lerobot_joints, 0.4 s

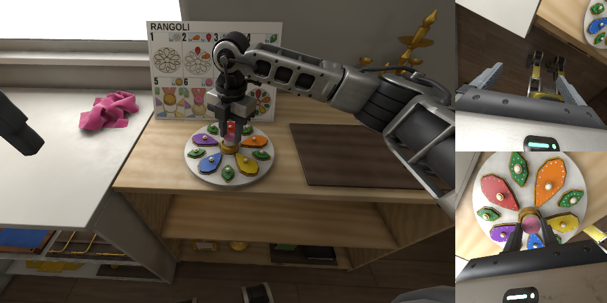R joints 81 24 -77 86 -99 99 -73, 485 -86 59, 0 0 -100, -72 -69 0, 37. L joints 128 60 -85 124 -52 109 -108, 282 219 264, 0 0 -100, 0 -100 0, 110. Torso joints 330. Base. Head -10 46. Camera 119 -14 384, 68 -12 -72, -17 -98 0
{"right_j1.pos": 81.2, "right_j2.pos": 23.7, "right_j3.pos": -76.5, "right_j4.pos": 85.8, "right_j5.pos": -98.9, "right_j6.pos": 99.3, "right_j7.pos": -73.4, "right_grip.pos": 33, "left_j1.pos": 127.6, "left_j2.pos": 59.5, "left_j3.pos": -84.8, "left_j4.pos": 123.6, "left_j5.pos": -51.7, "left_j6.pos": 109.0, "left_j7.pos": -108.3, "left_grip.pos": 100, "t1.pos": 329.6, "forward.pos": 0.0, "left.pos": 0.0, "turn_left.pos": 0.0, "pan.pos": -10.0, "tilt.pos": 46.0}

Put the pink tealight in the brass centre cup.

{"right_j1.pos": 81.0, "right_j2.pos": 23.5, "right_j3.pos": -76.7, "right_j4.pos": 85.4, "right_j5.pos": -99.2, "right_j6.pos": 98.7, "right_j7.pos": -73.7, "right_grip.pos": 29, "left_j1.pos": 127.6, "left_j2.pos": 59.5, "left_j3.pos": -84.8, "left_j4.pos": 123.6, "left_j5.pos": -51.7, "left_j6.pos": 109.0, "left_j7.pos": -108.3, "left_grip.pos": 100, "t1.pos": 329.6, "forward.pos": -0.2, "left.pos": 0.0, "turn_left.pos": 0.0, "pan.pos": -9.8, "tilt.pos": 46.0}
